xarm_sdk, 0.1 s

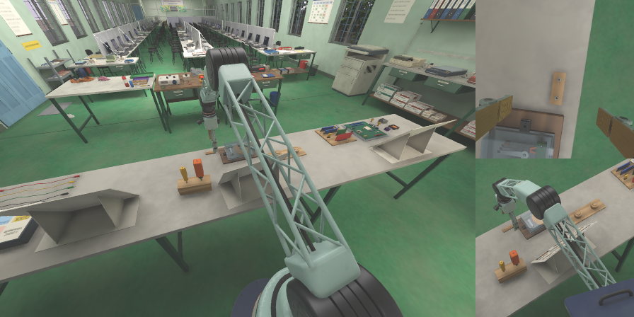R 1017 83 82, -1 -1 -100, 100 0 -1, 156. Camera 60 186 810, 70 -22 -68, -29 -96 0
arm.set_servo_cartesian([1017.3, 83.2, 82.0, -179.4, 0.5, 90.0])
arm.set_gripper_position(755)

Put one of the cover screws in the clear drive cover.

arm.set_servo_cartesian([1018.8, 87.8, 70.0, -180.1, 0.0, 90.0])
